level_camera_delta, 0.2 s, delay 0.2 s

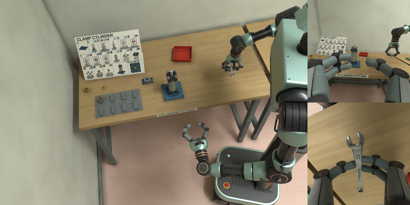R 367 1359 1099, 0 100 3, -99 0 12, 9, tips 0 -14 129, 12 13 130, -12 12 130. L 92 1237 663, -16 -11 98, 99 0 16, 29, tips 0 24 129, 12 -23 131, -12 -23 131. Base. Camera 2317, -7 84 54, 100 9 0

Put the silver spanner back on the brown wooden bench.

R564517489500487500491t500505497i500496498m500494497 L500500500500500500499t500500500i500501500m500500500 B500500500
